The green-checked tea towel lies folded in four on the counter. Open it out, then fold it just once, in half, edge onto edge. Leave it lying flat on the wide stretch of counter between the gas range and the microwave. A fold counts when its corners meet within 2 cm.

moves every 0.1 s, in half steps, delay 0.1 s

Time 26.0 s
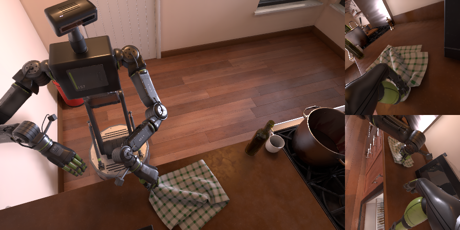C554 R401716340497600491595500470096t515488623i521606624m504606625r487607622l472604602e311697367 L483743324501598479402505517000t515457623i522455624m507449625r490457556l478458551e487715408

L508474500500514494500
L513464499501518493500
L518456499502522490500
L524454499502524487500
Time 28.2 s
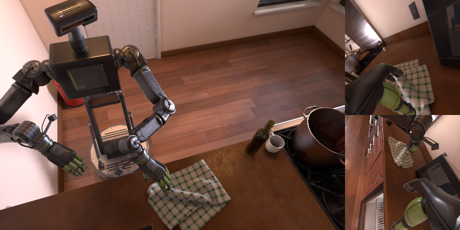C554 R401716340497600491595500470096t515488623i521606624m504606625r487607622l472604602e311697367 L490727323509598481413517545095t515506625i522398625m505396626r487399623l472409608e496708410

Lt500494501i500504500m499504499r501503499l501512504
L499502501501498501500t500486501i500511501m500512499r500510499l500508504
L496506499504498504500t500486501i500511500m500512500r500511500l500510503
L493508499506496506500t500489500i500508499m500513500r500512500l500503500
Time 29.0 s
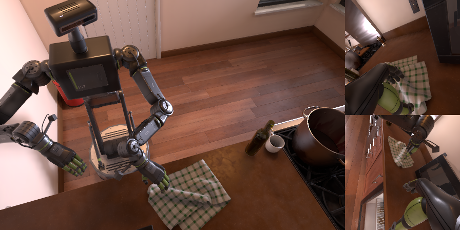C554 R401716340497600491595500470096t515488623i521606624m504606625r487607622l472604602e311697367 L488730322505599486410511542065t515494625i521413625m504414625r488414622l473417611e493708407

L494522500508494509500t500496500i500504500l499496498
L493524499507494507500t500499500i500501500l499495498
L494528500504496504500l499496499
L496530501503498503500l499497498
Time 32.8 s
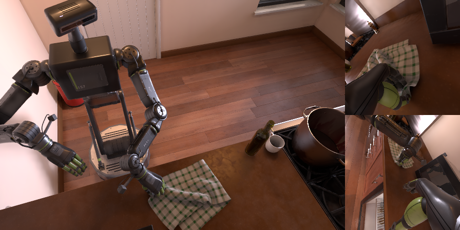C554 R401716340497600491595500470096t515488623i521606624m504606625r487607622l472604602e311697367 L485753321498600493408501538020t515472625i521438626m504437625r488437622l473410609e486715407

Lt500495500i500506500m500505500r500505500
Lt500495500i500506500m500505500r500505500
Lt500495500i500506500m500505500r500505500
Lt500495500i500506500m500505500r500505500
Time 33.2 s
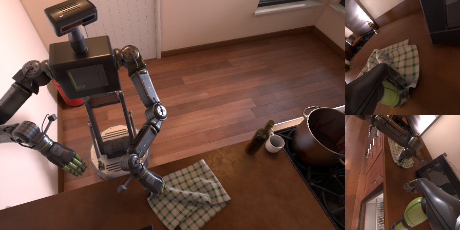C554 R401716340497600491595500470096t515488623i521606624m504606625r487607622l472604602e311697367 L485753321498600493408501538007t515466625i521445626m504443625r488443622l473410609e486715407

Lt500495500i500507499m500505500r500505500
Lt500494500i500506498m500505500r500505500
Lt500493499m500506499r500505500
Lt501491497i499505498m500503498
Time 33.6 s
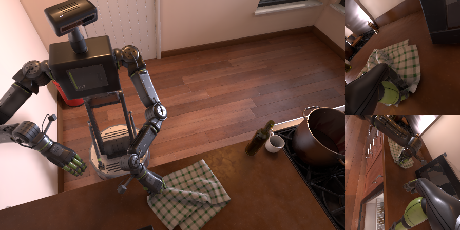C554 R401716340497600491595500470096t515488623i521606624m504606625r487607622l472604602e311697367 L486753321498600493408501538001t515464626i521449626m504448627r488449622l473410609e486715407

Lt501486495i499508497m500504497
Lt501484494i499510496
hold
L500496503t501485495
L499494504i499509497
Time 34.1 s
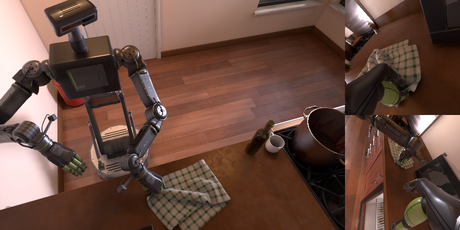C554 R401716340497600491595500470096t515488623i521606624m504606625r487607622l472604602e311697367 L486753321498600493408501538000t515463625i522449626m503448626r488453622l473410609e486715407

L497490506
L494486506
L491484506
L489482508
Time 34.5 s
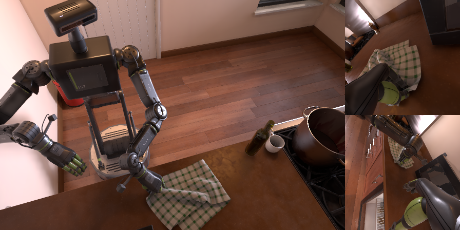C554 R401716340497600491595500470096t515488623i521606624m504606625r487607622l472604602e311697367 L485751321498600493408501538000t515464625i522449626m503448626r488453622l473410609e486715407

L489482508e501490496
L489484508
L487488507
L486492508499502501500
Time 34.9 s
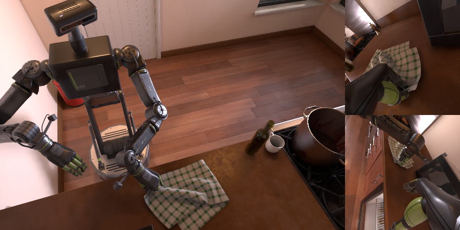C554 R401716340497600491595500470096t515488623i521606624m504606625r487607622l472604602e311696367 L482747323498600493408501538000t515464625i522449626m503448626r488453622l473410609e487714407

L486490508
L484490510499504501500
L482490510499506501500
L483492511500506500500
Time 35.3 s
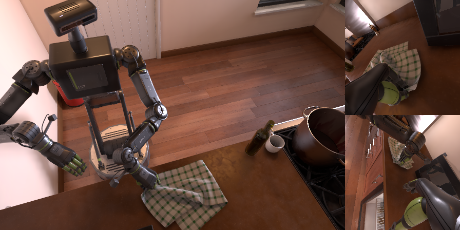C554 R401716340497600491595500470096t515488623i521606624m504606625r487607622l472604602e311697367 L478746324497600492408501540000t515464625i522449626m503448626r488453622l473410609e487714407

L483494511500506500500
L484496510499506501500
hold
hold
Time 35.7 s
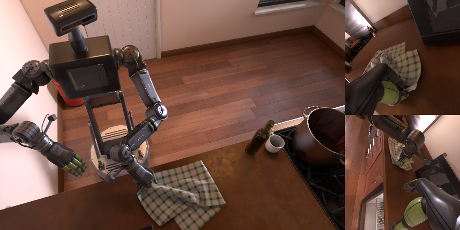C554 R401716340497600491595500470096t515488623i521606624m504606625r487607622l472604602e311697367 L475745325497600492410501544000t515464625i522449626m503448626r488453622l473410609e487716408

hold
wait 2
L504488501500506497500
L507478501499510496500
L510474499497514494500
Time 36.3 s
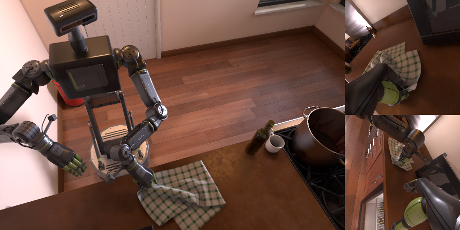C554 R401716340497600491595500470096t515488623i521606624m504606625r487607622l472604602e311697367 L475744325497600492411501546000t515464625i522449626m503448626r488453622l473410609e487715408

L511472497497516494500
L513470499499516493500
L516470499499518493500
L516470499496520493500
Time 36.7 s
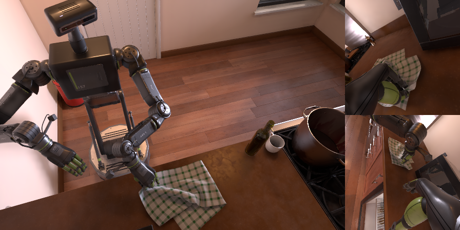C554 R401716340497600491595500470096t515488623i521606624m504606625r487607622l472604602e311697367 L478739324501600490417506555000t515464625i522449626m503448626r488453622l473410609e491713409

L518466499496522493500
L521468499496524493500
L523472497493526493500
L524476499493528493500e537488523
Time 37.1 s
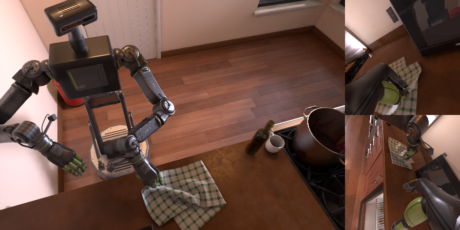C554 R401716340497600491595500470096t515488623i521606624m504606625r487607622l472604602e311697367 L482732323505599488428512568000t515464625i522449626m503448626r488453622l473410609e496711411

L525478500493530493500
L528480500492532494500
L530482499490532496500
L530484499490532496500
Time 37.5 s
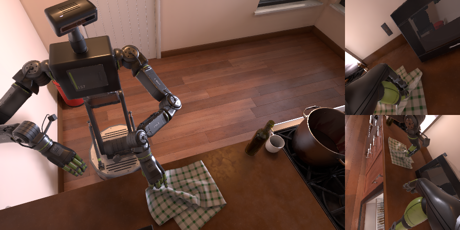C554 R401716340497600491595500470096t515488623i521606624m504606625r487607622l472604602e311697367 L487728322507598481446520582000t515464625i522449626m503448626r488453622l473410609e504709417

L530484502492532494500
L530484502490532496500
L528486500490532496500
L530488502490530496500
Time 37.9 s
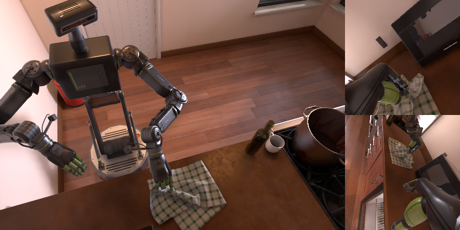C554 R401716340497600491595500470096t515488623i521606624m504606625r487607622l472604602e311697367 L494725321505596473468527591000t515464625i522449626m503448626r488453622l473410609e511708425

L528490503490528496500
L527492502490524498500
L523492500490522498500
L518494502492522497500
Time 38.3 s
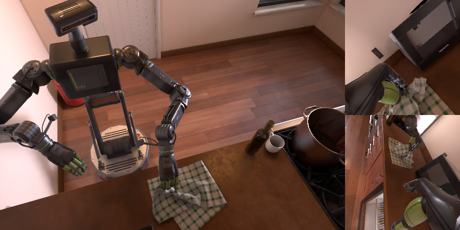C554 R401716340497600491595500470096t515488623i521606624m504606625r487607622l472604602e311697367 L500723321501594466488534593000t515464625i522449626m503448626r488453622l473410609e516707431

L520496503493520499500
L517496503493518499500
L514496503493514499500
L513496502494514500500
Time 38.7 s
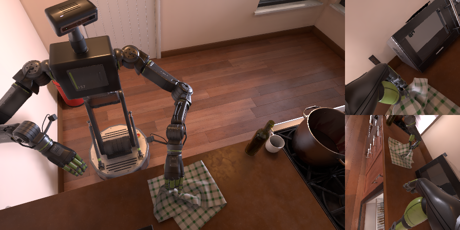C554 R401716340497600491595500470096t515488623i521606624m504606625r487607622l472604602e311697367 L504722321497592461503540592000t515464625i522449626m503448626r488453622l473410609e518706435

L511496503496512499500e506492503
L508496503496506499500
hold
hold
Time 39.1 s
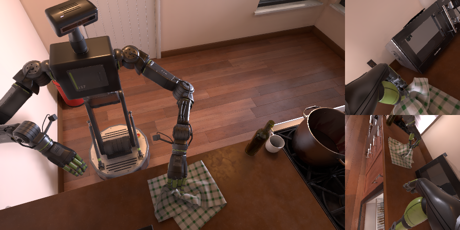C554 R401716340497600491595500470096t515488623i521606624m504606625r487607622l472604602e312697367 L507722321495590457511543590000t515464625i522449626m503448626r488453622l473410609e520705437

hold
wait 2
L496498501
L494498503
hold
